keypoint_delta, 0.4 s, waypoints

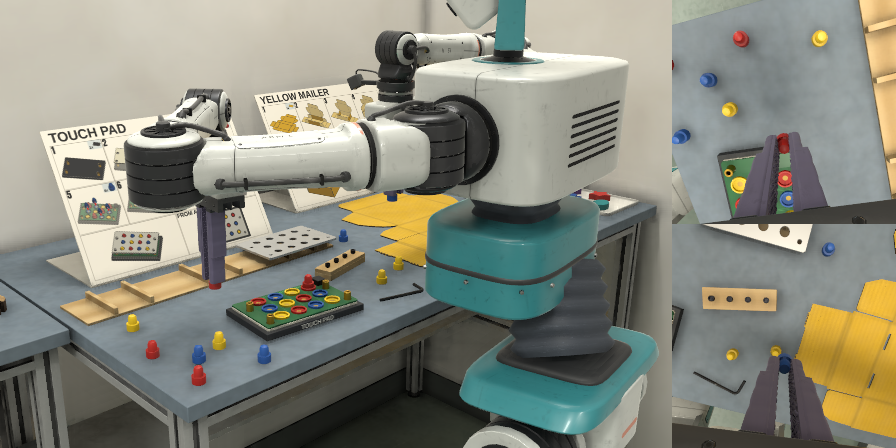R 109 378 1412, 0 100 0, 63 -1 77, 12. L -193 444 1138, 0 100 0, -61 0 79, 12. Base. Camera 1354, 0 30 95, 100 0 0

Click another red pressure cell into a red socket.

R500500500507500509493500491 L604503541509499491494499510 B500500500
